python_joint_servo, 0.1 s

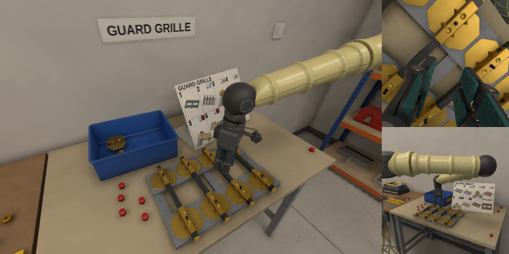R joints 100 100 57 132 75 71 43, 418 -486 121, 3 6 -100, 14 99 7, 34. Torso joints 753. Base. Camera 374 -73 555, 30 -75 -58, -92 -38 1
arm.servo_j([1.745, 1.738, 1.000, 2.312, 1.307, 1.242, 0.751])
arm.gripper.move(0.034)
torso.move(0.753)
base.move(0.000, 0.000, 0.000)

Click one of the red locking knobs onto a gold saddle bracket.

arm.servo_j([1.752, 1.616, 0.985, 2.282, 1.325, 1.223, 0.681])
